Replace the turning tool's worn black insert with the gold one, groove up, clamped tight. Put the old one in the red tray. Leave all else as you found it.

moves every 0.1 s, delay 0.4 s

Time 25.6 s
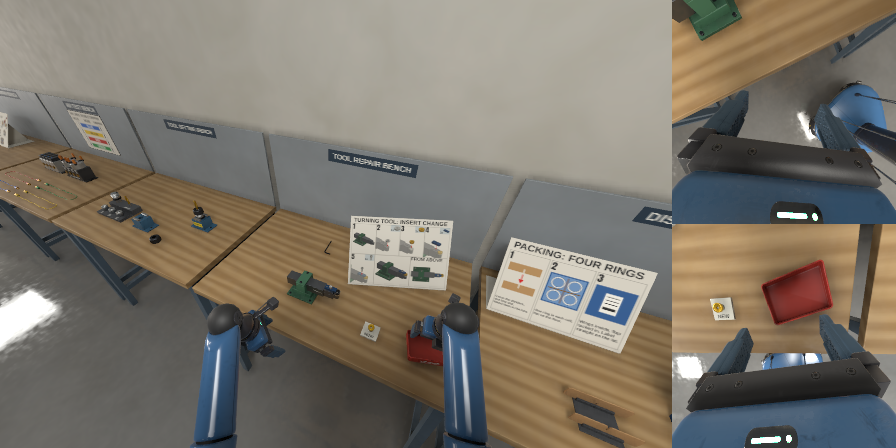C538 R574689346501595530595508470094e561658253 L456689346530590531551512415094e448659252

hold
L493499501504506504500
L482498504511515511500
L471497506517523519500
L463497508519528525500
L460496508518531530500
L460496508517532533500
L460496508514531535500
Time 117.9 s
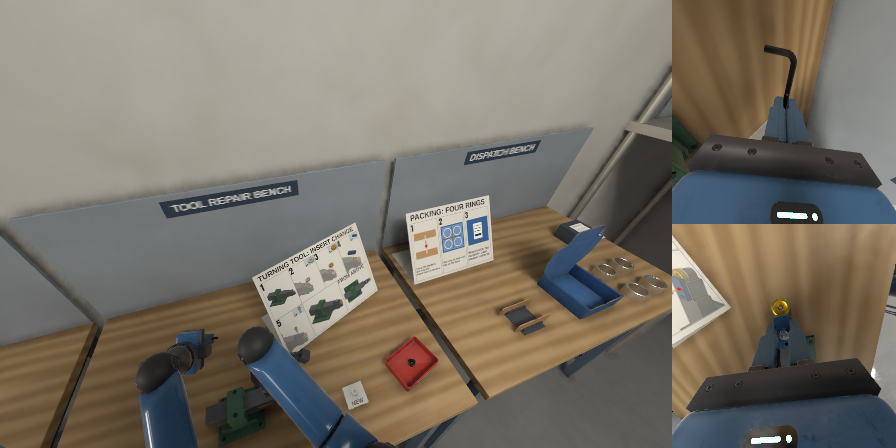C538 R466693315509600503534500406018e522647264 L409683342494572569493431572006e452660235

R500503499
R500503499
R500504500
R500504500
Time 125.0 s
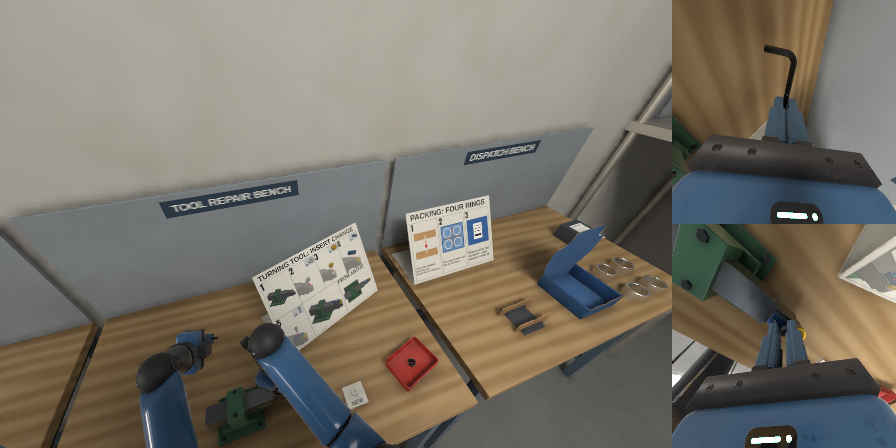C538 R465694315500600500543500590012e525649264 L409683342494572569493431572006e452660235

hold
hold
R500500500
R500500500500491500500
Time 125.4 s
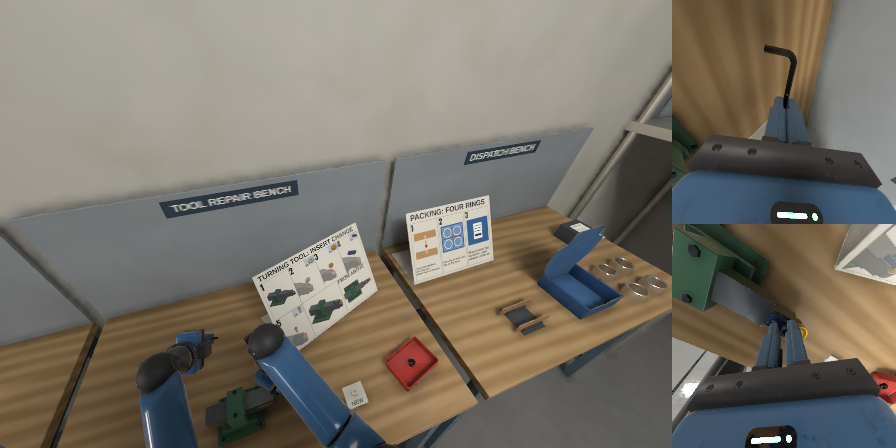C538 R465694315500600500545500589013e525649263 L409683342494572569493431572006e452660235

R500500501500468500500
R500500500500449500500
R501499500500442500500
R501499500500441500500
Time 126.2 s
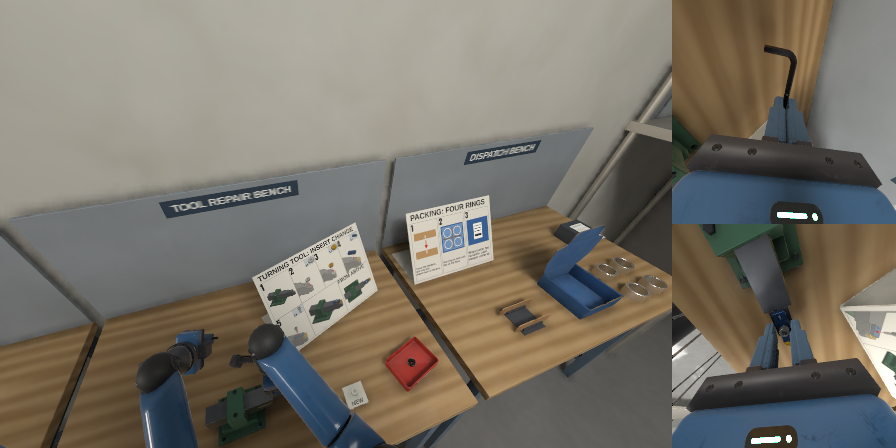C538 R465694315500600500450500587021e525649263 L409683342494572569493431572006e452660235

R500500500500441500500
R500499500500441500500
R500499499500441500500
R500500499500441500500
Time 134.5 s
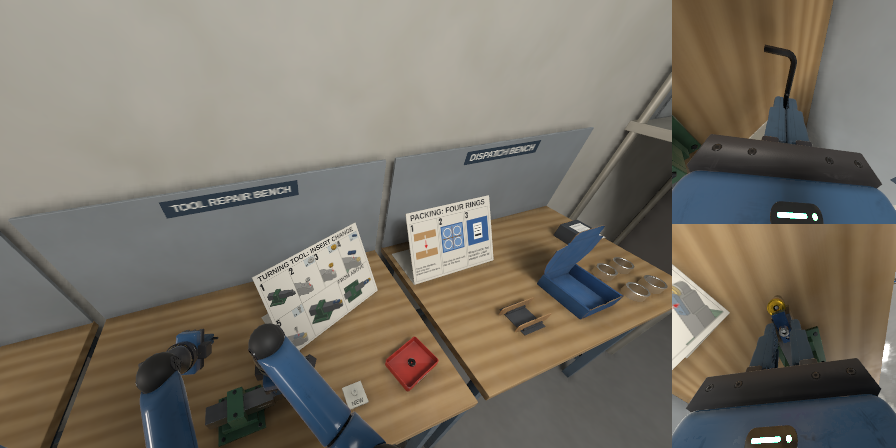C538 R465694315500600500549500413021e525649263 L409683342494572569493431572006e452660235

R500500499500441500500
R500500499500450500500
R500500500500473500500
hold
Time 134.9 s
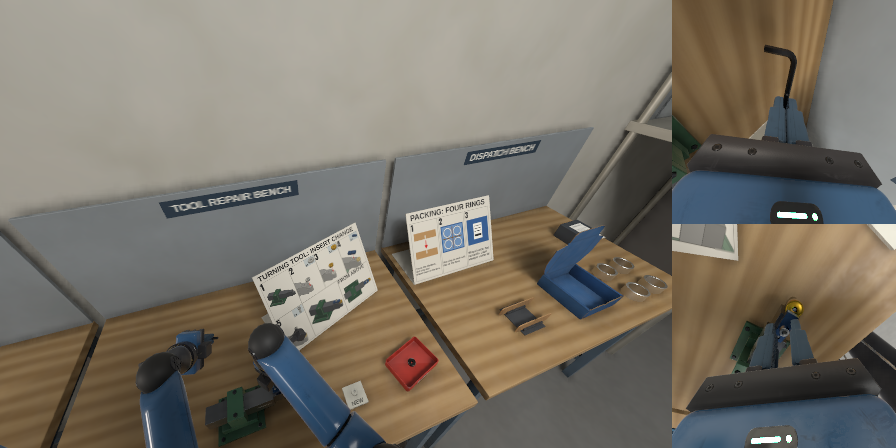C538 R465694315500600499599499484021e525649264 L409683342494572569493431572006e452660235

hold
R501499500500500501489
hold
hold
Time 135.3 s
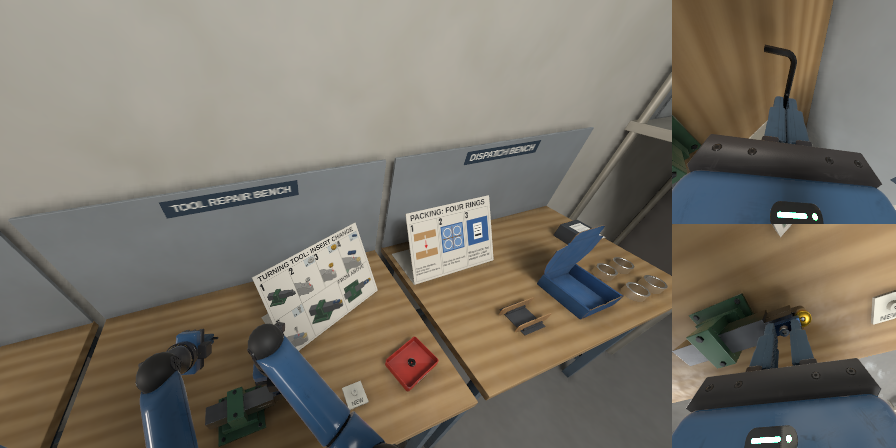C538 R465694315501600500598499519021e525648264 L409683342494572569493431572006e452660235

hold
R500500500500502499497
R500500500500520499500
R500500500500544500497
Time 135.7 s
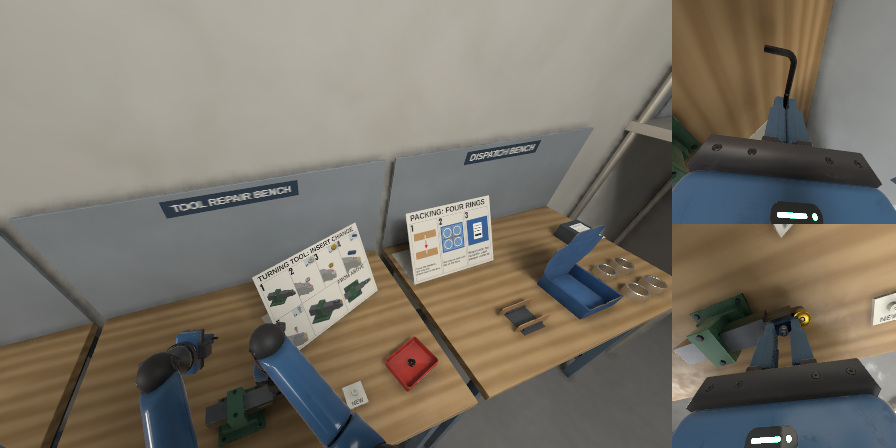C538 R465694315500600500598500519013e525649263 L409683342494572569493431572006e452660235

R500500499500556500500
R500500499500558500500
R500500500500559500500
R500500500500559500500
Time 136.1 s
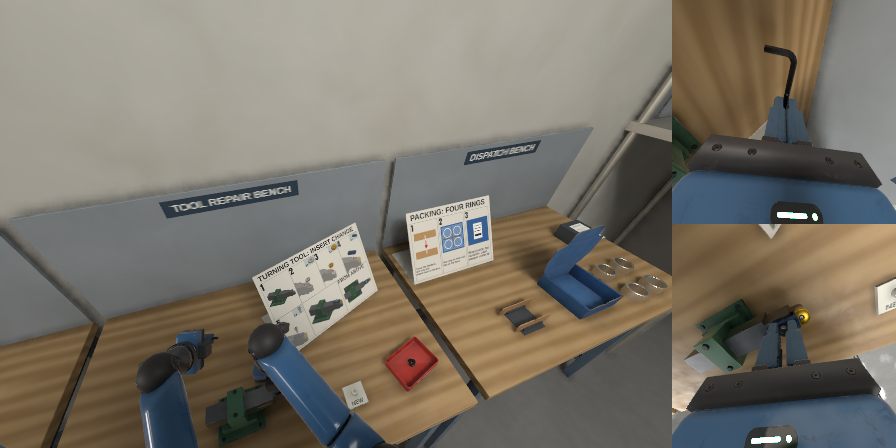C538 R465694315500600500599500486012e525649264 L409683342494572569493431572006e452660235

R500500500500559500500
R500500500500559500500
R500500500500559500500
R500500500500559500500
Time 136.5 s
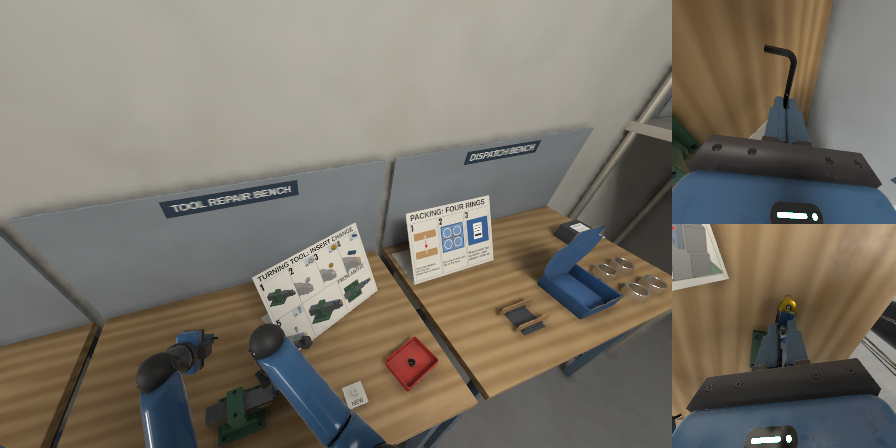C538 R465694315500600500542500409012e525649264 L409683342494572569493431572006e452660235

R500500500500559500500
R500500500500559500500
R500500499500559500500
R500500499500559500500
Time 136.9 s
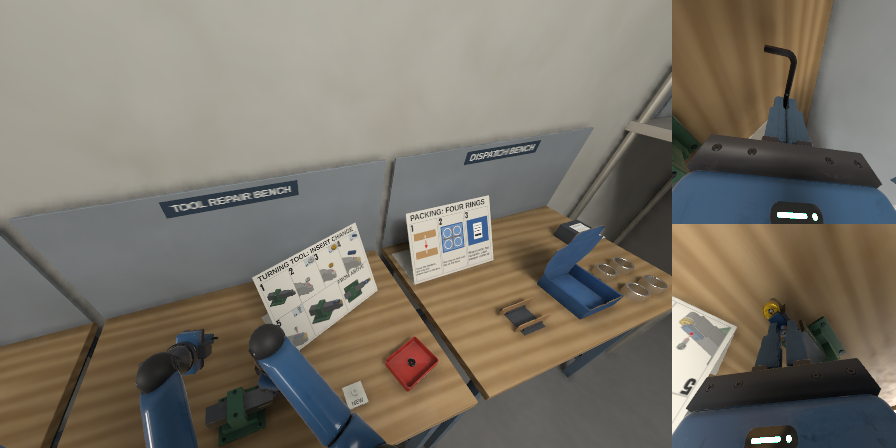C538 R465694315500600500466500406012e525649263 L409683342494572569493431572006e452660235

R500500499500559500500
R500500500500559500500
R500500500500559500500
R500500500500559500500
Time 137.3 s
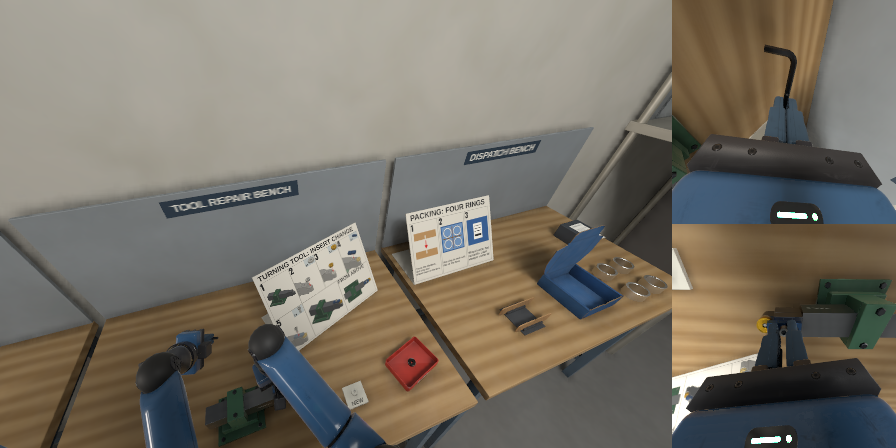C538 R465694315500600500405500468012e525649263 L409683342494572569493431572006e452660235

R500500500500559500500
R500500500500559501500
R500500500500559501500
R500500500500559500500
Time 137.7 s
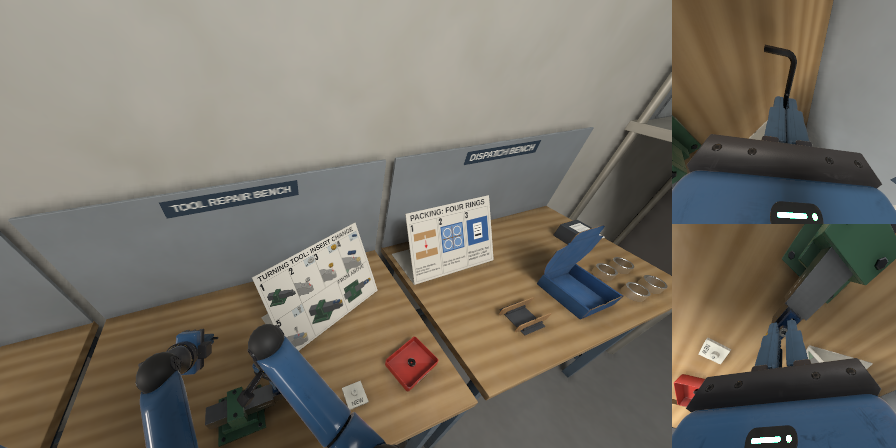C538 R465694315501600500416500554012e525649264 L409683342494572569493431572006e452660235

R500500500500559500500
R500500500500557500500
R500500500500539500500
hold
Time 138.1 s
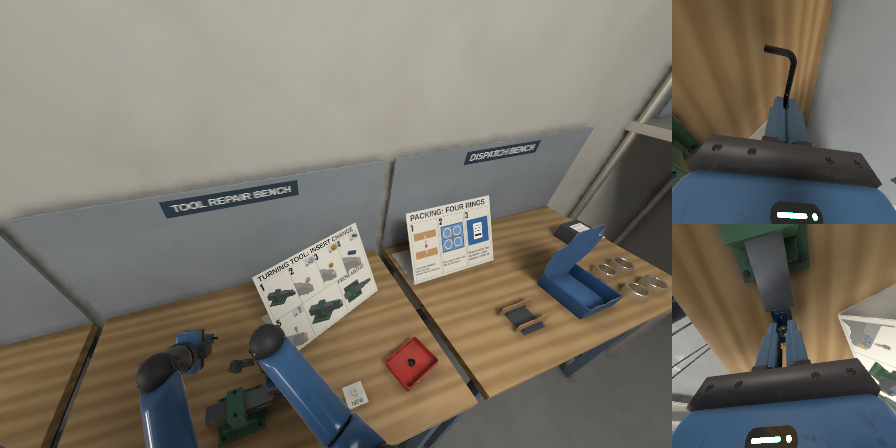C538 R465694315500600500490500599012e525649264 L409683342494572569493431572006e452660235

R500500500500503500500
hold
hold
R500500500500499500509
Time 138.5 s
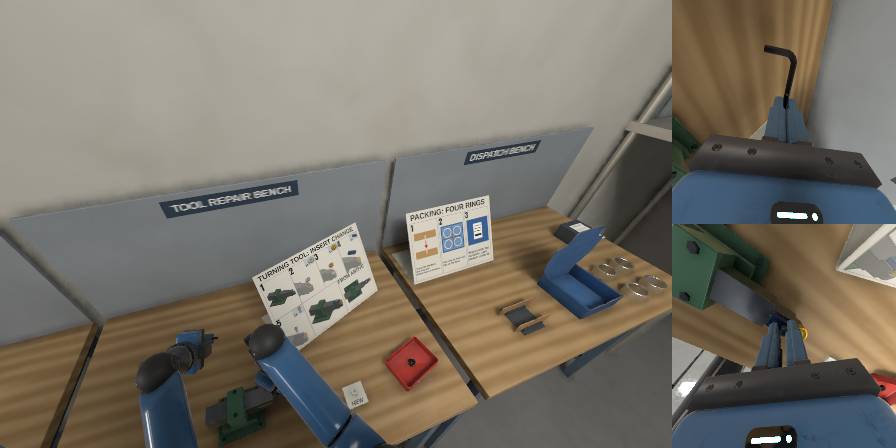C538 R465694315500600500545500589012e525649263 L409683342494572569493431572006e452660235

hold
hold
hold
R500500499500499500500
R500500499500480500500
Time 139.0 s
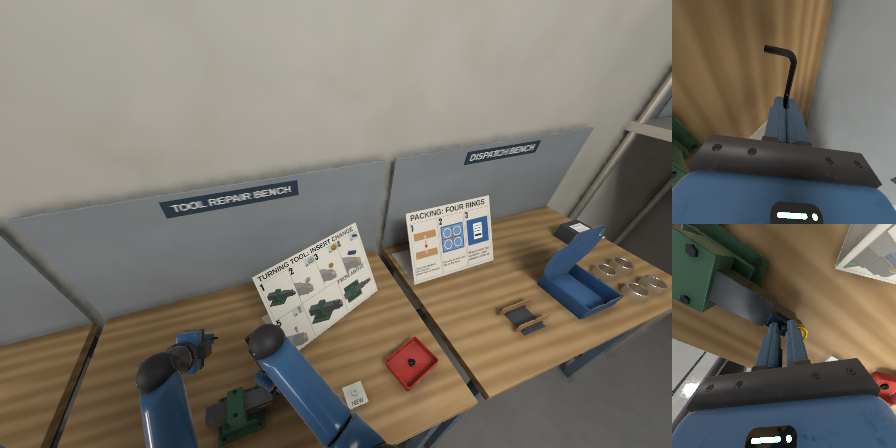C538 R465694315500600500545500589012e525649264 L409683342494572569493431572006e452660235

R500500500500456500500
R500500500500444500500
R500499500500442500500
R500499500500441500500
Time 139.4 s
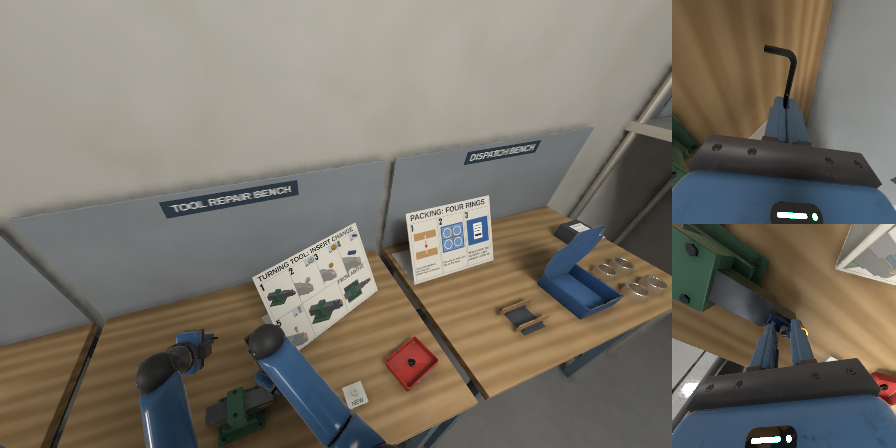C538 R465694315500600500534500594021e525649263 L409683342494572569493431572006e452660235

R500500500500441500500
R500500500500441500500
R500500500500441500500
R500500500500441500500
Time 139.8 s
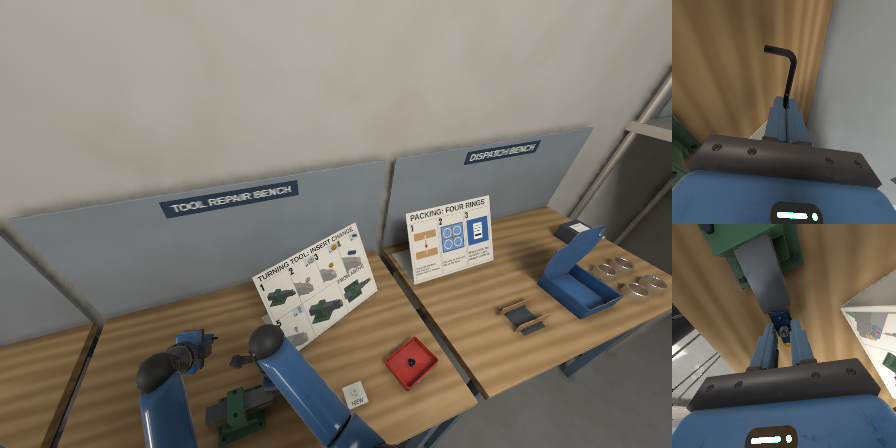C538 R465694315500600500460500592021e525649263 L409683342494572569493431572006e452660235

R500500499500441500500
R501500499500441500500
R500499500500441500500
R500499500500441500500
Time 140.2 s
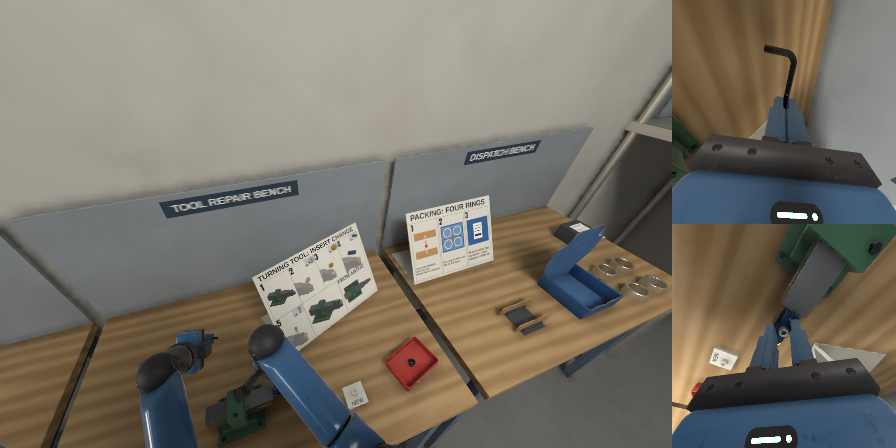C538 R465694315500600500403500526021e525649263 L409683342494572569493431572006e452660235

R500500500500441500500
R500500500500441500500
R500500500500441499500
R500499500500441499500
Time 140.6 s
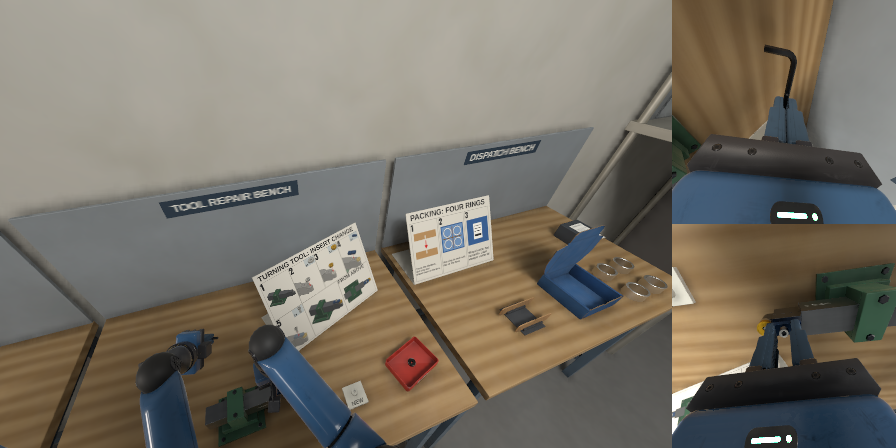C538 R465694315500600500419500441021e525649263 L409683342494572569493431572006e452660235

R500499500500441500500
R500500500500441500500
R501500500500441500500
R500500500500441500500
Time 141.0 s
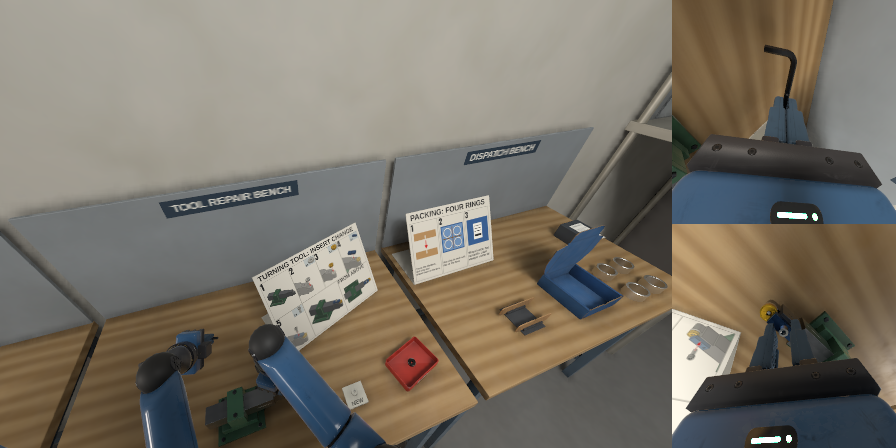C538 R465694315500600500496500400021e525649263 L409683342494572569493431572006e452660235

R500500500500443500500
R500500499500461500500
R500499499500485500500
hold
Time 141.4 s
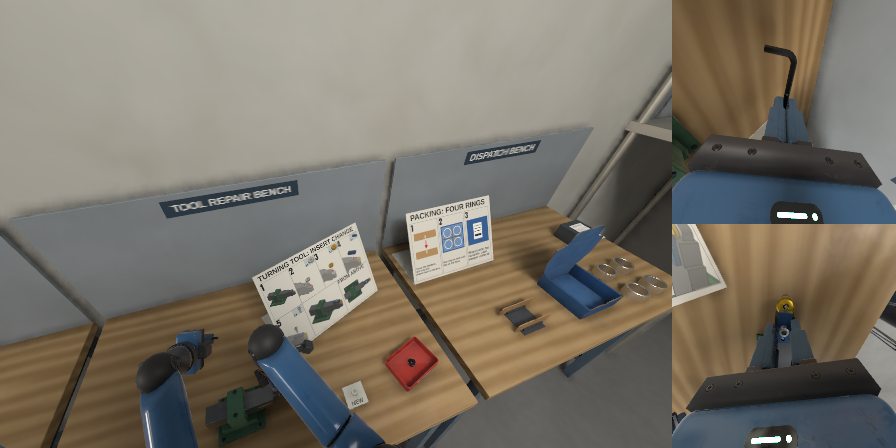C538 R465694315500600500582500443021e525649263 L409683342494572569493431572006e452660235

hold
R500500500500500500488
hold
hold
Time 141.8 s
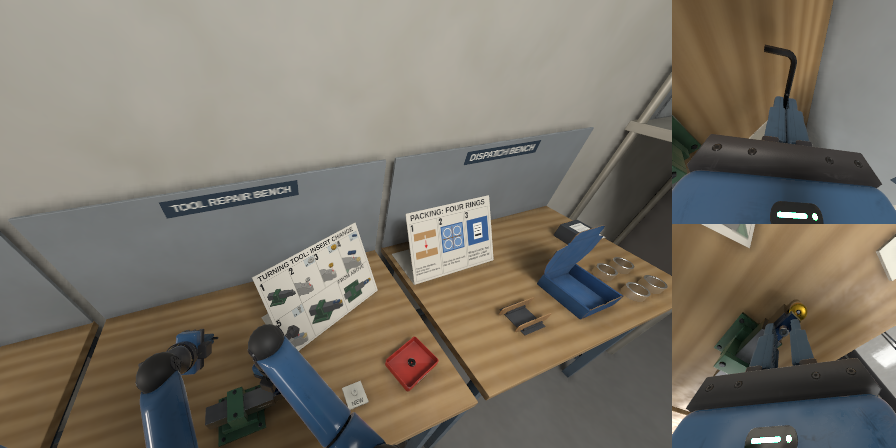C538 R465694315500600500597500475021e525649263 L409683342494572569493431572006e452660235

hold
hold
hold
R500500500500502500500
R500500500500520500500
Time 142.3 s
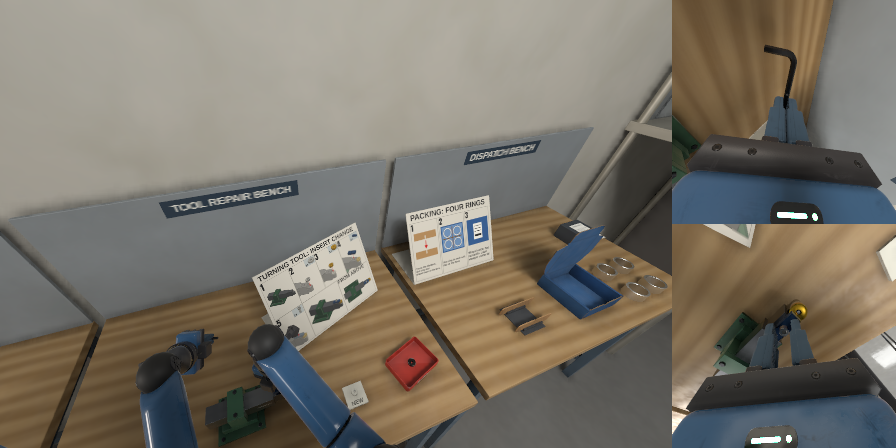C538 R465694315501600500597499475012e525649263 L409683342494572569493431572006e452660235

R500500500500544500500
R500500500500556500500
R500500500500558500500
R500500500500559500500
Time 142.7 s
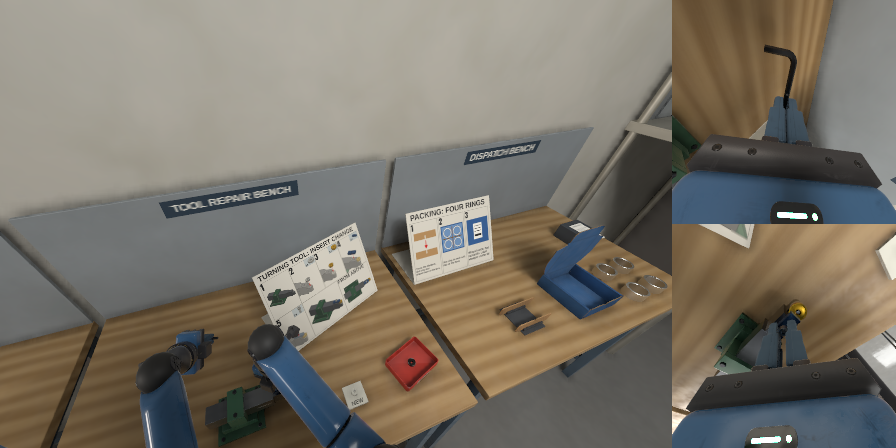C538 R465694315501600500593499463012e525649263 L409683342494572569493431572006e452660235

R500500500500559500500
R500500500501559500500
R501500500501559500500
R501500500500559500500
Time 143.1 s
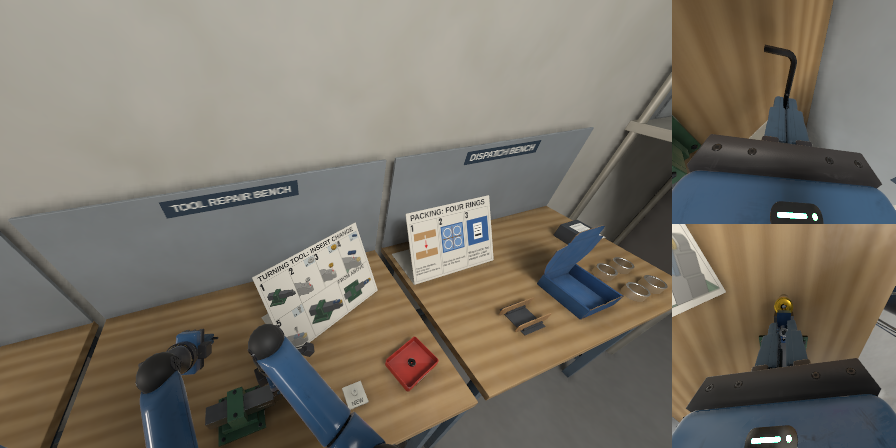C538 R465694315500600499532499405012e525649264 L409683342494572569493431572006e452660235

R501500499499559500500
R500500499500559500500
R500500499500559500500
R500500499500559500500
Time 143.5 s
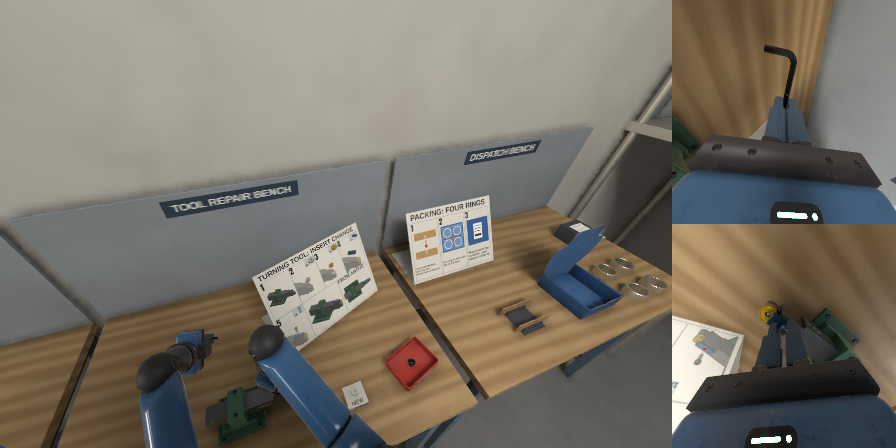C538 R465694315500600500446500416012e525649263 L409683342494572569493431572006e452660235

R500500499500559500500
R500500499500559500500
R500500499500559500500
R500500499500559500500
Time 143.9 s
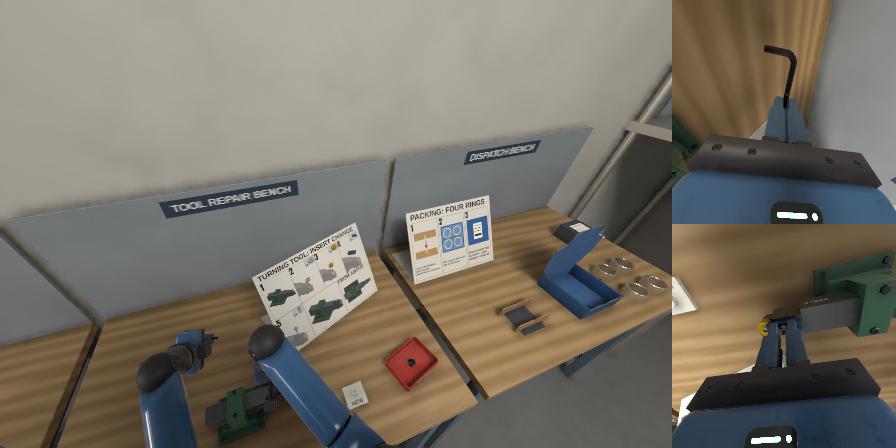C538 R465694315500600500400500490012e525649263 L409683342494572569493431572006e452660235

R500500499500559501500
R499500499500559501500
R499500499500559500500
R499500499500559500500
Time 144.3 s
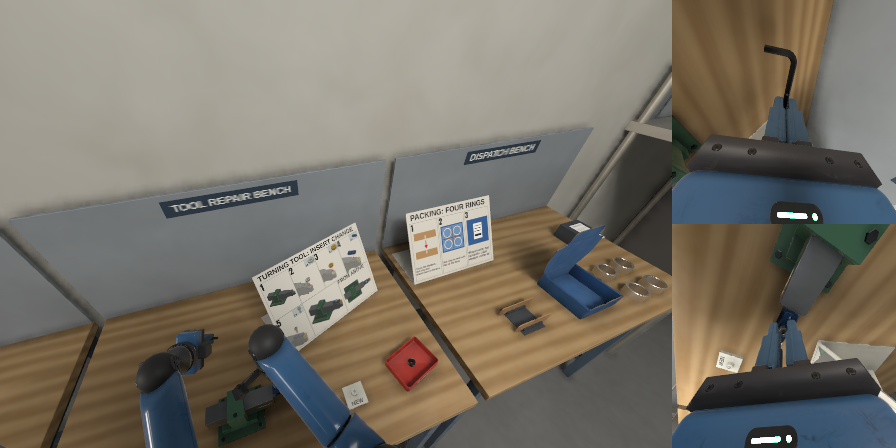C538 R466695315501600500439500579012e525649263 L409683342494572569493431572006e452660235

R499500499500557500500
R499500500500539500500
R499500500500515500500
hold
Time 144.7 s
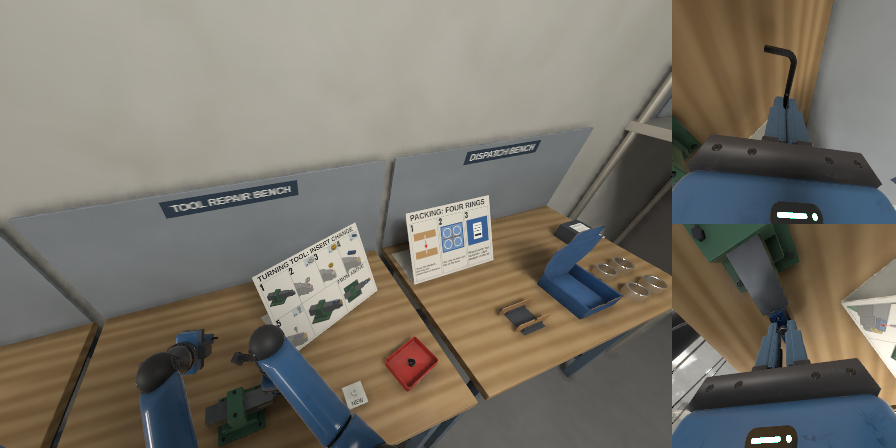C538 R465695315500600500512500599012e525649263 L409683342494572569493431572006e452660235

hold
R499500500500500501509
hold
hold
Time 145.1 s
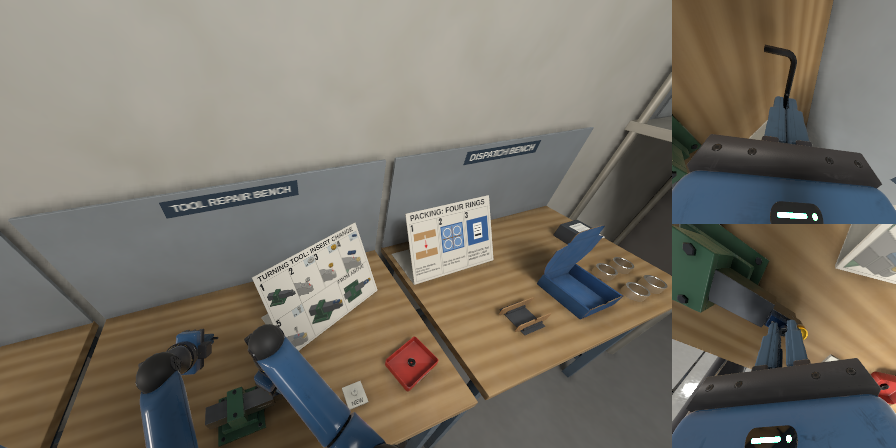C538 R465695315501600500545500589012e525649263 L409683342494572569493431572006e452660235

hold
hold
hold
R500499500500491500500
R501499500500468500500
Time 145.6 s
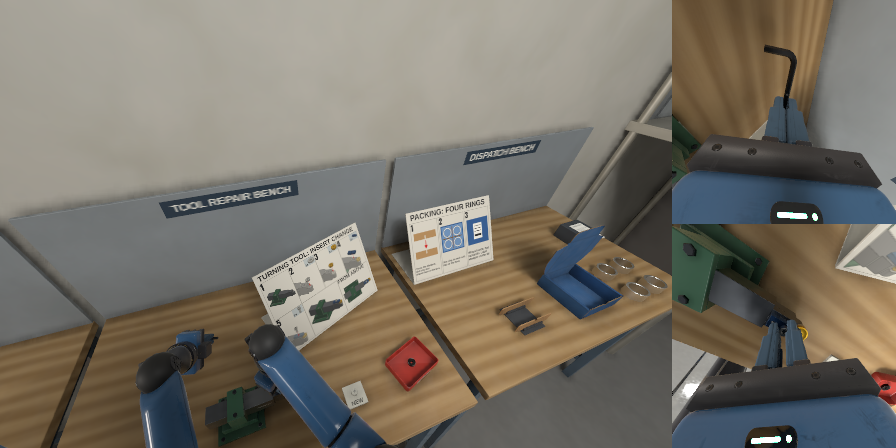C538 R465695315500600500546500589016e525649263 L409683342494572569493431572006e452660235

R501499500500449500500
R500500500500443500500
R500500500500443500500
R500500500500442500500
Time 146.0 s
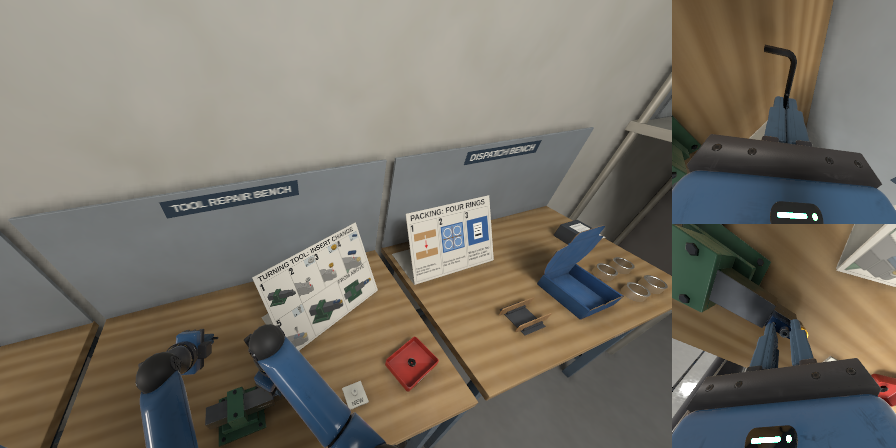C538 R465695315500600500525500597021e525649263 L409683342494572569493431572006e452660235

R500500500500442500500
R500500500500442500500
R500499499500442500500
R500499499500442500500
